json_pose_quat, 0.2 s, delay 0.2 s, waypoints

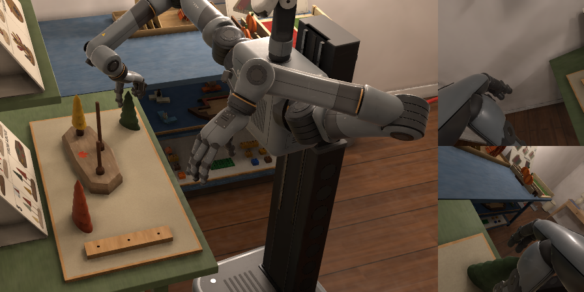R 332 -451 119, 0 0 -100, -92 -39 0, 65, tips 17 6 124, 27 87 125, 6 87 124, -13 40 66. L 416 314 417, 0 0 -100, -96 -28 0, 96, tips 17 13 122, 29 -106 123, 6 -107 125, -18 -107 121. Camera 964 1304 1297, -40 -70 -59, -89 46 5
{"right": {"position": [0.332, -0.451, 0.119], "rotation": [0.001, -0.833, 0.554, 0.000], "gripper": 0.065, "thumb": [0.017, 0.006, 0.124], "index": [0.027, 0.087, 0.125], "middle": [0.006, 0.087, 0.124], "ring": [-0.013, 0.040, 0.066]}, "left": {"position": [0.416, 0.314, 0.417], "rotation": [0.002, -0.800, 0.600, 0.000], "gripper": 0.096, "thumb": [0.017, 0.013, 0.122], "index": [0.029, -0.106, 0.123], "middle": [0.006, -0.107, 0.125], "ring": [-0.018, -0.107, 0.121]}}

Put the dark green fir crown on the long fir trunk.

{"right": {"position": [0.333, -0.451, 0.097], "rotation": [-0.002, -0.831, 0.557, -0.002], "gripper": 0.033, "thumb": [0.017, 0.021, 0.124], "index": [0.026, 0.068, 0.125], "middle": [0.006, 0.068, 0.124]}, "left": {"rotation": [0.002, -0.797, 0.603, 0.000]}}
